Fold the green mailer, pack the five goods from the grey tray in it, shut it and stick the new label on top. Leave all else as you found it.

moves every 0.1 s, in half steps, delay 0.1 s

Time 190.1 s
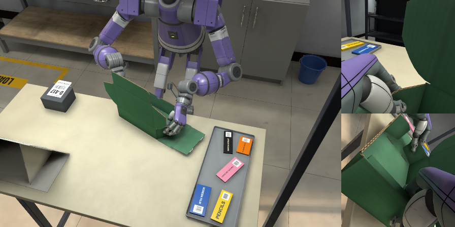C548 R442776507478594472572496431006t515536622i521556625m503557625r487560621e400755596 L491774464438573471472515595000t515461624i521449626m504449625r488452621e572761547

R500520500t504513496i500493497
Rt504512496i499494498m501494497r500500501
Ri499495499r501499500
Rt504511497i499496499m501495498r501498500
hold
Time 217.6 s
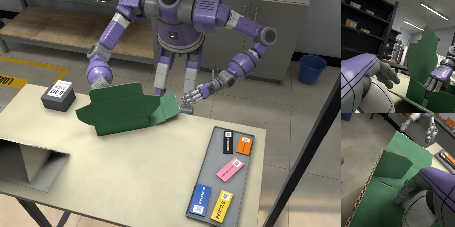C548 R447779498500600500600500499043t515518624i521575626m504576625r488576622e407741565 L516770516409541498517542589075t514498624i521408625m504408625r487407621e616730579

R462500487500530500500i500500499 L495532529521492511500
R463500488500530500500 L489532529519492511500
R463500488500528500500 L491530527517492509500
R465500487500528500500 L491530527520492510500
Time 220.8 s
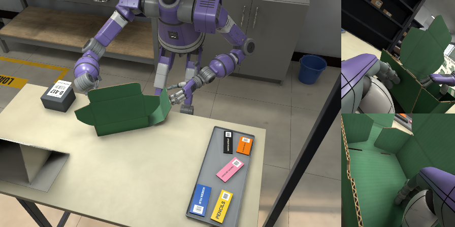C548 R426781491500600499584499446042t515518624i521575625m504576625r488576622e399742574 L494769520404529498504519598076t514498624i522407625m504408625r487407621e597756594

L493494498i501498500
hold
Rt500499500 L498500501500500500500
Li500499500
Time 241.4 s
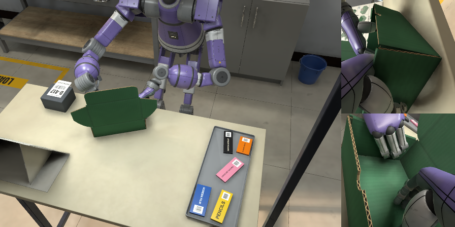C548 R426782491499600499585500447042t515518624i521574625m504576625r488576622e399741573 L464779491510576436597506523006t515463623i521443624m504441624r488440621e555756533

hold
Ri500502500
Lt501486495
Ri500503500 Li500505499 B505503500
B516509500
Ri500502501 Lt501489496i500504499m500502499r500501500 B529517500
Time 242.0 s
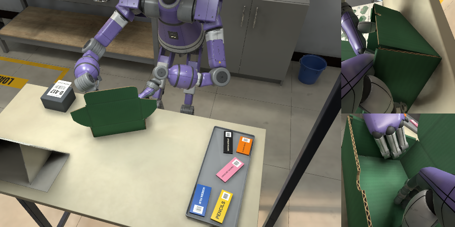C548 R427781489500600499584500446044t516517624i521576625m504575625r488576622e400742571 L464779490510576435597506523005t515462623i521443624m504441624r488440621e556756530

Lt500492497i500503499 B541524500
Lt500491497i500504499 B548529500
Rt499501500 Lt501489496i500505498 B553531500
R500506500 Lt501487495i499506498m500503499r500502499 B556533501
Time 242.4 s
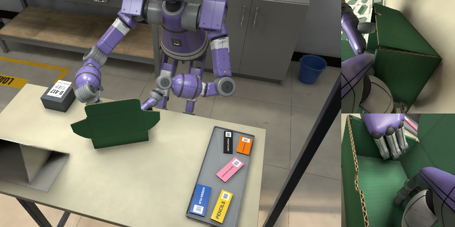C548 R431781471500600499584500446043t516517624i521575626m504576625r488576622e403742556 L468779471510576435597506523006t515462623i521443624m504441624r488439622e559756515

Lt501486495 B555532501
Ri499502500 Lm500504499 B550529500
Li500506498 B543524500
Rt500501500 B532519500
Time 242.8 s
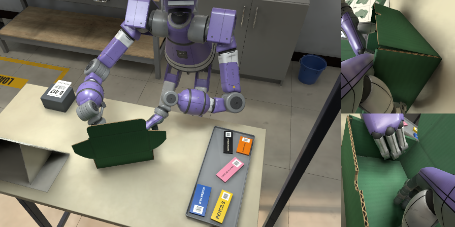C548 R438782445500600499585500447043t515517624i521575626m504576625r488576622e410741531 L475779446510576436597506523005t515462623i521443624m504441625r488439621e566756490

B520512500
hold
Ri500502500
hold
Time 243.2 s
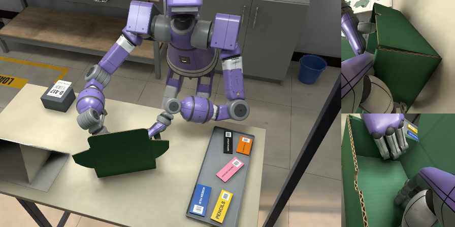C548 R440782437500600500585500447043t515518624i521576625m504576625r488576622e412741520 L477779438510576436597506523005t515462623i521443624m504441625r488439621e568756479

Rt500501500
hold
hold
R502500499500502500500t500499500 L502500499500502500500
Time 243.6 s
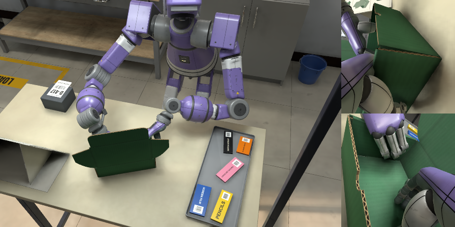C548 R439782438500600499584500447043t515519624i521577625m504576625r488576622e412741521 L477779438510576436597506523005t515462623i521443624m504441625r488439621e568756480

R510500500500506500500t500499500i501500500 L511500491500506500500
R521502501500512500500 L522500483498512501500
R528502504500516500500i500499500 L530500480498516501500t500491497i500504499m501503499r500501500
R530500502500518500500i500499500 L531502478498518501500t500489497i499505499
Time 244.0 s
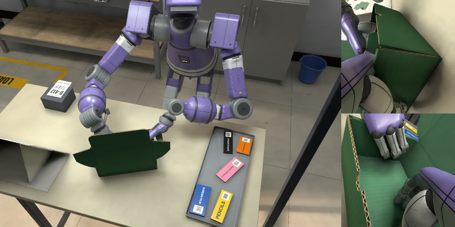C548 R442782438500600499581500442043t515518624i521577625m504576625r488576622e412742521 L479779436507576436598506518005t515462623i521443624m504441625r488439621e572755479

R527500502500518500500i500498500 L528502481497518500500t501488496i499506498m500504498
R528502504500516500500i500499500 L528502481500518500500t500491497i499504498m500503499
R528502504500516500500 L527502482500518500500t500489496i500505498
R530502502500516500500 L527502479498518501500t501487495i500506497m500504498
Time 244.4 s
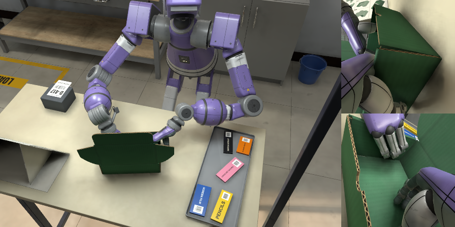C548 R448782438499600499573500432043t515518624i521575625m504576625r488576622e413745523 L485779432498576435600506505006t515462624i520443624m504441625r488439621e581749477

R530502502500518500500 L525502480498518501500t501489496i500506498
R530500502500518500500 L526502478498518501500t501488496
R530500500500516500500 L524504479500518500500t501486495i500507498
R530500500500516500500 L524504479500518500500
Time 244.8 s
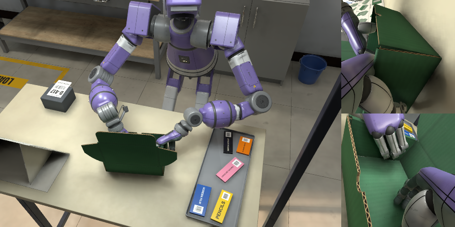C548 R454781439499600500564500423043t515518624i521575625m504576625r488576622e414747524 L489779428490576436600506492005t515462624i521443624m504441625r488439621e589743475

R531502501500518500500 L522504480498518501500m501505498
R530502502500518500500 L524504479498518501500t501486495
R530502502500516500500 L522506480500518500500
R527502502500514500500 L521504481498516501500
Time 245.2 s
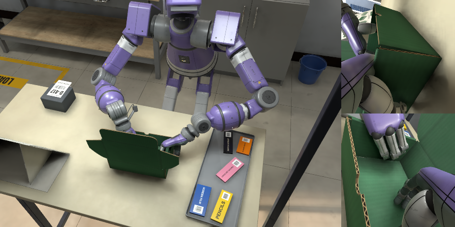C548 R460782439499600500554500416043t515518624i521575625m504576625r488576622e417749524 L494779424482576437598506480005t515462624i521443624m505441625r488439621e594736473

R518502501500510500500i500501500 L515504486
hold
hold
Rt501500500
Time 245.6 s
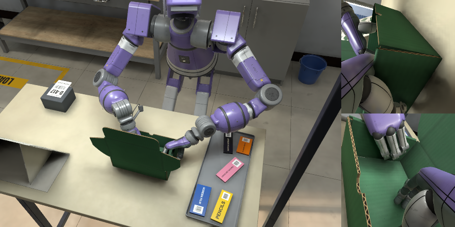C548 R463782439499600500549500413042t515518624i521576625m504576625r488576622e419751524 L496779422479576438597507475005t515462624i521443624m505441625r488439622e597731471

Lt501488496m500504499
L500508500t500491497i499505498m500503499
L500510500t500493498i499503499r500501500
L500514500t500495498m500502499
L499516498t500496499i500502499
L500518500
L500520500t501496499i500501500m499501500
L502522499t501497499
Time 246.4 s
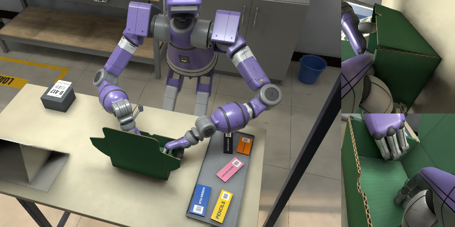C548 R463782439499600499549500413042t515518624i521576625m504576625r488576622e419751524 L496779422478576439596507475006t514464624i521443624m505441625r488440622e596731471

Ri500499501
Li500499500m501500500
hold
hold
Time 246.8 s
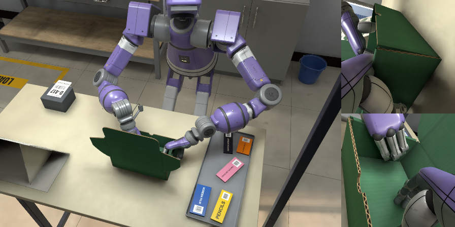C548 R463781439500600499549500413042t515518624i521576626m504576625r488576622e419751524 L496779422478576439597507475007t514464624i521442625m504441625r488440622e596731471

R499502498500500500500 Lm500501500
Lt502498500
Ri500500499 Lt501499500m499500500
Lt500501500m500499500r500499500
Li500499500m500498500
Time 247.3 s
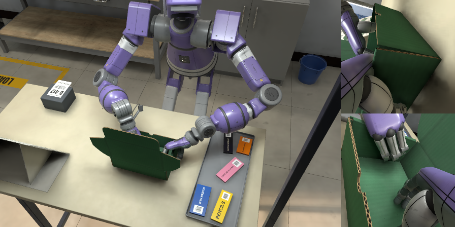C548 R463781439500600499549499413042t515518624i521575626m504576625r488576622e419751524 L496780423478576439597507475008t514464624i521442625m504441625r488440622e596731471

R500502497 Lt500502500i500497500m501498500r500498500
Rt499499500 Li500498500r500498500
Lm500499500
Lt501502500i500499500
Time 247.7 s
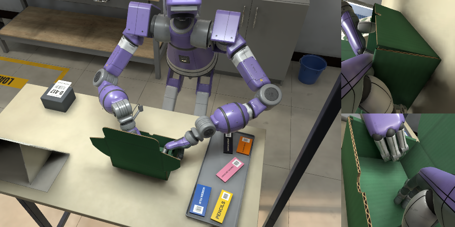C548 R463782439500600499549500413043t515518624i521575625m504576625r488576622e419751524 L495780423478577439597507475012t513466624i521440625m505439625r488437622e596731471

Lt501502500i500498501m499498500r500499500
L502516499t501508500i500492501m500493500r500494500
L502512499t501503500i500497500m500498500r500499500
L500506497t501507500i500494500m500494500r500494500
L500498497t500510500i500491500m500491500r500491500
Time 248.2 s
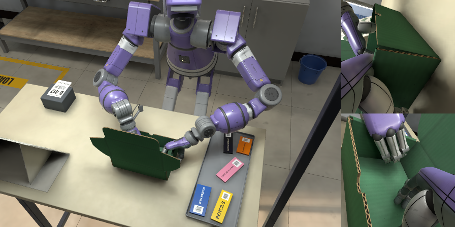C548 R463782439500600499549500413043t515518624i521575625m504576625r488576622e419751524 L496780423478577440597507475023t515472624i521434625m504434625r488434622e596731471

L500486497i500490500r500490500
Rt499501500 L500474497i500494500m500494500
L500476500
L498490501
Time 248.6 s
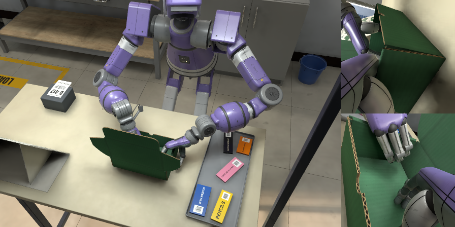C548 R463782439500600499549500413043t515517624i521575625m504576625r488576622e419751524 L496777422479576438597507475041t515481624i521425625m504425625r488424622e597730471

hold
hold
L500500500
hold
R501490502t499501501 L501492504
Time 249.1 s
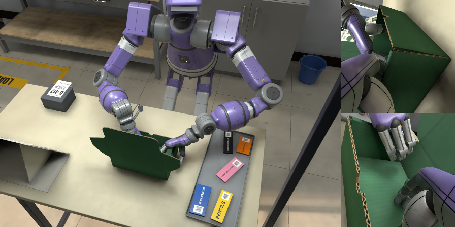C548 R463782439499600499549500413043t515518624i521575625m504576625r488576622e419751524 L496775422478575438596507475042t515482624i521425625m504424625r488424622e597730471

R501464504 L504472512
R502436506 L506452518
R502422506t501500499 L508444519e518470497
R503422508 L506444521e515470496
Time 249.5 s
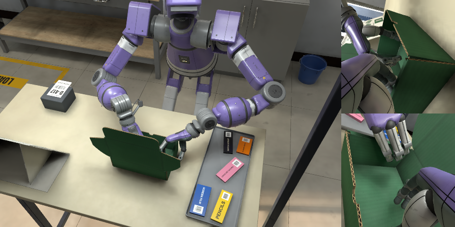C548 R463773440499600499549499413042t514519625i521575625m504576625r488576622e418749523 L496769425478575438596507475042t515482624i521425625m504424625r488424622e599728471

R502422506 L508444519
R491430507498496501500t500499500 L516452508502502499500
R465450510495484504500 L537470479506504495500
R440466514491476507500 L554484453509506495500
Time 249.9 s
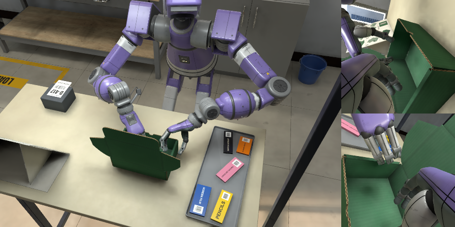C548 R462758442499600498551499414042t515518624i521575625m504576625r488576622e416744519 L499758427478576439596506474042t515482624i521425625m504424625r488424622e602722471

R428474515491472507500 L564494443509506495500
R429474517490470510500 L566500441509506495500
R427472516490470510500 L567504440509508493500
R428472515489470509500 L565506440509508493500
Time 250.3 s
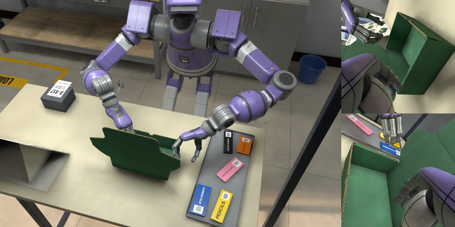C548 R446751445493599489570497428043t515518624i521575625m504576625r488576622e405737526 L514757414479581445595504469042t515482624i521425625m504424625r488424622e607715473

R425472515489470509500 L562506437511506494500
R428474515490472510500 L555504434511506494500
R425474515490472510500 L556500429509506493500
R428474515491470507500 L552498430509506493500
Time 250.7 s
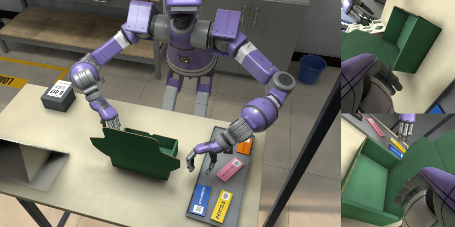C548 R432746447490598480582497443043t515518624i521575625m504576625r488576622e401733531 L525758403479585452594503465042t515482624i521425625m504424625r488424622e605716471

R427474516490470510500 L552500430508506494500
R427474516490470510500 L545500440508504494500e455488469
R428474515490472510500 L526500465e472486481
R440478514491476507500 L509500488500500497500
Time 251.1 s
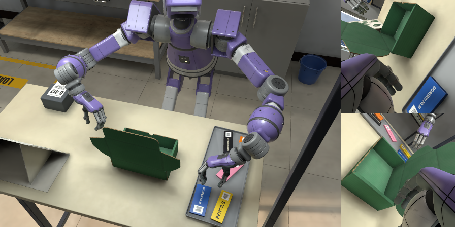C548 R418741450489595471592498462043t515518624i521575625m504576625r488576622e397728535 L535758390481589458592502461042t515482624i521425625m504424625r488424622e596715465

R465486510494486505500
hold
hold
hold
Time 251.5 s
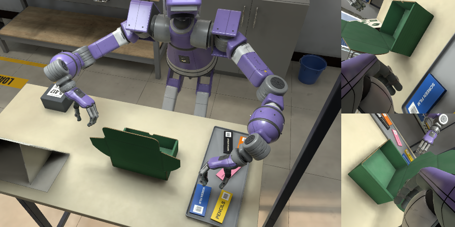C548 R411738452490594466595500470043t515518624i521575625m504576625r488576622e395726536 L535758390481589458592501461042t515482624i521425625m504424625r488424622e595714464

hold
R500500500
hold
R500502500 L500500503
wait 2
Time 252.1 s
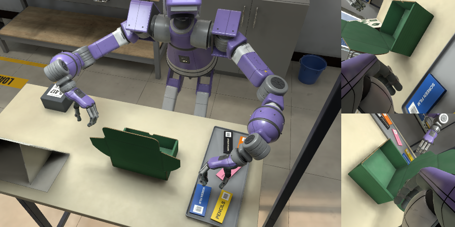C548 R411738452489594467595500470043t515518624i521575625m504576625r488576622e395726536 L535758390481589458592501461042t515482624i521425625m504424625r488424622e595714464

hold
Li500499500
Lt500506501i499493501m500507497r500504499
Lt500516502i497482502m500524482r501520489
Lt500524500i495476500m501528466r502534469
Lt501523498i496479497m502520459r502530453
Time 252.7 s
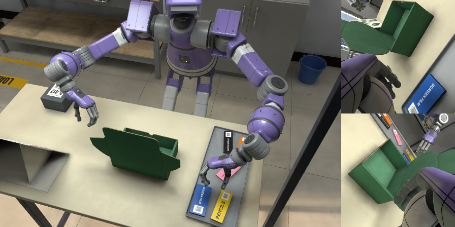C548 R411738452489594467595500470043t515518624i521575625m504576625r488576622e395726536 L535758390481589458592501462052t514493626i519411627m504442614r488438615e595714464

Lm502509469r502515462
Li499495498m501503488r501502477
Lt500503499m500501494
Lr500499496
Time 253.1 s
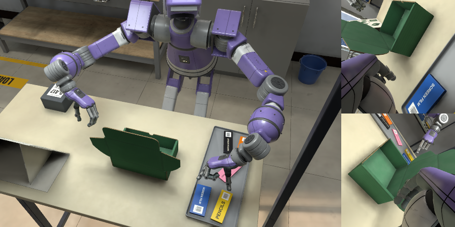C548 R411738452489594467595500470043t515518624i521575625m504576625r488576622e395726536 L535758390481589458592501462070t515511623i516396624m506456578r490460569e595714464

Lt500501500m500500497r500500498
hold
hold
L505508491500502500500t500498501i500499500
L514516482t500495501i500502500
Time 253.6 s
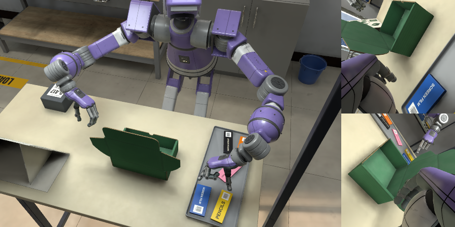C548 R411738452489594467595500470043t515518624i521575625m504576625r488576622e395726536 L535758390481589458592501462070t515513623i515399625m506456574r490460566e595714464

R500500500 L521526471500504500500t500494501i500504500
L525532468500506500500t500494501i500505500
L526536465500506500500t500494500i500505500
L524538466500504500500t500492500i500505500
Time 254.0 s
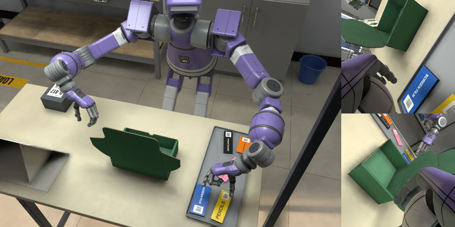C548 R411738452489594467595500470043t515518624i521575625m504576625r488576622e395726536 L539763385480589459591501459061t515506624i516403625m506456574r490460566e589715461

L520542474499504498500t500489500i500505500
L514546482t499495500i499505500
L508542491t499495500i499505500
L503530498t500496500i500505500
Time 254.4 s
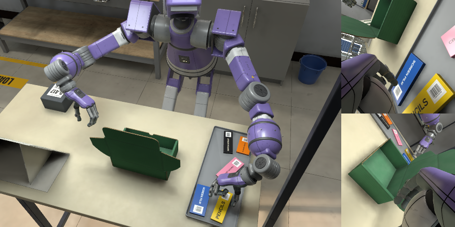C548 R411738452489594467595500470043t515518624i521575625m504576625r488576622e395726536 L543773379478589459590502456047t515496624i515410625m506456574r490460566e572716456

L503516500t500495500
L500506500t501485500i501514500m500500498r500499498
Lt500498500i500503500m499500500r499500500
Lt500503500i500498500m500500501r500500501
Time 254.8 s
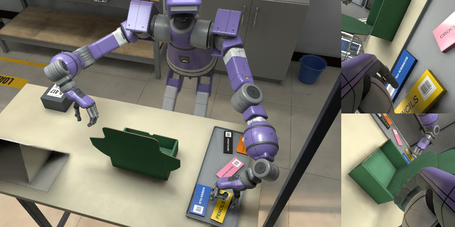C548 R411738452489594467595500470043t515518624i521575625m504576625r488576622e395726536 L543776379479589459590501456037t515489624i515417626m506456574r490460565e570716456

Lm500500501
Lt500503500
L502506499498500501500
L504514499492500503500
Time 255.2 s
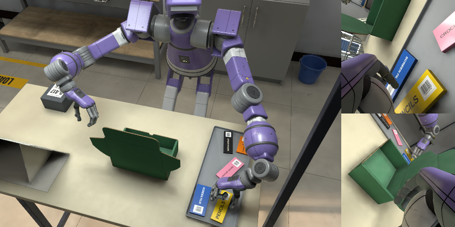C548 R411738452489594467595500470043t515518624i521575625m504576625r488576622e395726536 L543776379479589459590501456040t515491625i515416626m506456574r490460566e570716456

L504522502491500505500
L508522507489500506500
L505520506492500506500
L504518505
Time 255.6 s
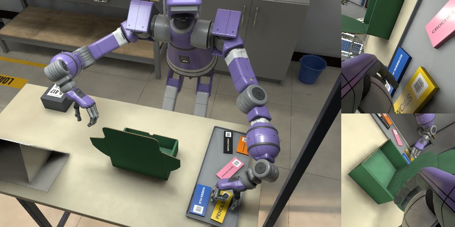C548 R411738452489594467595500470043t515518624i521575625m504576625r488576622e395726536 L544779380477586454590501456040t515491625i515415626m506456574r490460566e577721459

L498516501498500501500
L497510500
L500510500
hold
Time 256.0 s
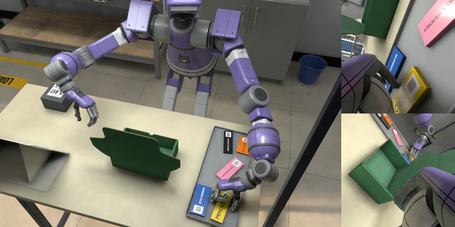C548 R411738452489594467595500470043t515518624i521575625m504576625r488576622e395726536 L544782380476584452590501456041t514492624i515415626m506456574r490460566e579723460

Lt502500500
Lt503500500
hold
Lt502495500i500505500
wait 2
Lt502495500i501505500
Li501505500
hold
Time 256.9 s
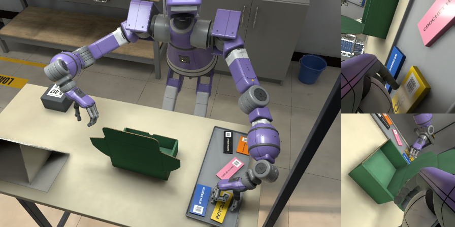C548 R411738452489594467595500470043t515518624i521575625m504576625r488576622e395726536 L544782380475584452590501456038t512490624i514417625m506456574r490460566e578723460

Lt503495500i501505500
Li501505500
L501504502i501505500
Lt503495500i501505500
Li501505500
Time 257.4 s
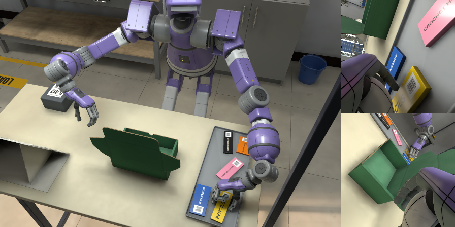C548 R411738452489594467595500470043t515518624i521575625m504576625r488576622e395726536 L544782380475584452590501456032t513486624i514421625m506456574r490460566e578723460

Lt502496501i501505500
Lt502496501i501505500
Lt502496500i500505500
Lt502495500i500505500
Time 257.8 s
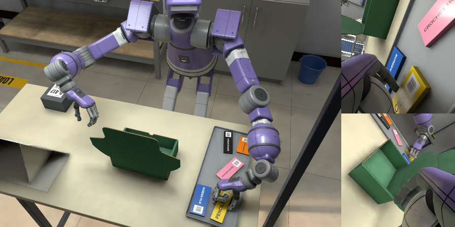C548 R411738452489594467595500470043t515518624i521575625m504576625r488576622e395726536 L544782380475584452590501456027t513483624i515425626m506457574r490460566e579723460

Lt502499500i500501500
L500494500t502491499i501508499m500500499r500500499
L501472502t503483497i502516497m500500497r500500497
L499448508t502479496i502520495
L494436528500498500500t501483497i502517496m500500497r500500497e581482526
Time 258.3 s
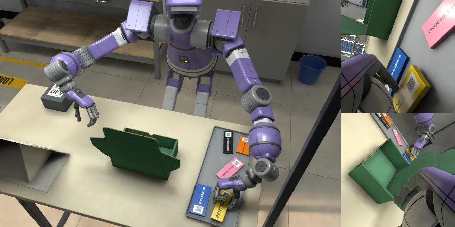C548 R411738452489594467595500470043t515518624i521575625m504576625r488576622e395726536 L544776380476584452590501456025t515481624i515427625m506456572r490460564e584722461

L489436544500496500500t500488498i501512498m500500497r500500497e591480536
L485438565501494502500t500489498m500500497r500500497e594478546
L479442577501494502500t501487498i502513498m500500497r500500497e586478549
L472452585501494502500t501485497i502516497m500500497r500500497e574478546
